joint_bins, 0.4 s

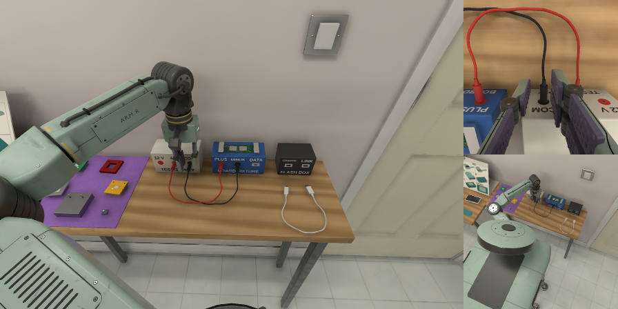R joints -68 102 80 103 -104 -97 -35, 694 129 86, 0 0 -100, 3 100 0, 26. Torso joints 578. Base. Head 0 41. Camera 240 0 516, 75 0 -66, 0 -100 0

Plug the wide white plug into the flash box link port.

139 135 123 145 117 131 93 62 128 128 128 128 128 128
